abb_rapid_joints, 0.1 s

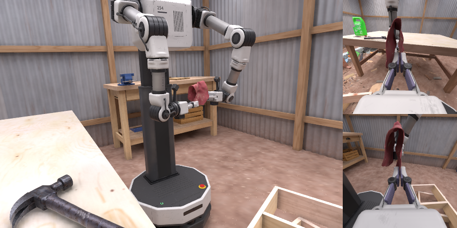R joints 71 1 75 -103 89 171, 377 -39 865, -22 98 0, 97 22 9, 2. L joints 68 -1 94 98 -99 -26, 339 30 885, 18 -98 9, -98 -18 0, 2. Torso joints 817. Camera 1146 -615 1035, -84 49 -22, 51 86 -6
T_ROB_R: MoveAbsJ [71.2,0.6,75.3,-103.4,89.5,170.6], vmax, fine, tool0;
T_ROB_R: g_MoveTo 1.6;
T_ROB_L: MoveAbsJ [68.3,-1.2,94.4,98.3,-99.3,-26.1], vmax, fine, tool0;
T_ROB_L: g_MoveTo 1.6;
Set_torso [816.8];

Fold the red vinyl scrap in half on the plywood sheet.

T_ROB_R: g_MoveTo 0.4;
T_ROB_L: MoveAbsJ [68.8,-0.9,95.3,98.5,-98.4,-26.5], vmax, fine, tool0;
T_ROB_L: g_MoveTo 0.0;
